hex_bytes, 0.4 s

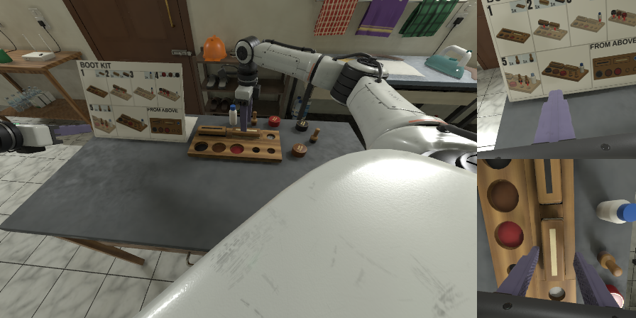R 31 398 545, 1 100 0, 29 0 96, 58. L -499 323 415, 8 54 84, 100 0 -9, 0. Base. Head -40 49. Camera 1276, 0 75 66, 100 0 0

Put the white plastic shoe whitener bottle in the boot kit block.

8B58AD6C57C886BA2E8B6800800800800800800FFF800800800800800
